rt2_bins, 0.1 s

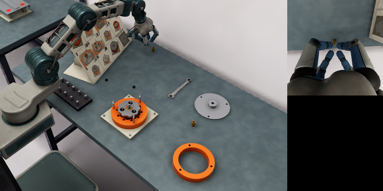R 807 -89 955, 32 -4 -95, 74 64 22, 22, tips 0 -22 156, 19 0 155, 0 19 155, -19 0 155. Base. Camera -260 -983 1966, 52 45 -72, 66 -75 0

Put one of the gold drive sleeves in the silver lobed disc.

0 132 127 123 128 125 126 207 128 128 128 128 128 128 128 128 128 128 128 128 128 128 128
